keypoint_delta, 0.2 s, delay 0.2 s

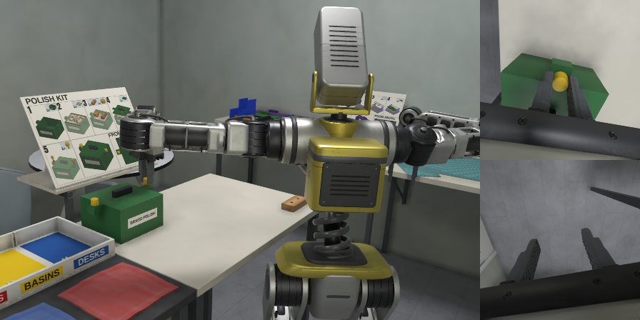R 547 447 1421, 0 100 0, -92 0 40, 60. L -284 476 1413, 0 100 0, 83 0 -56, 21. Base. Camera 610, 1 27 96, 100 -4 0

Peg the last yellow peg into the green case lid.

R500500500 L500506500491500507509500495 B500500500
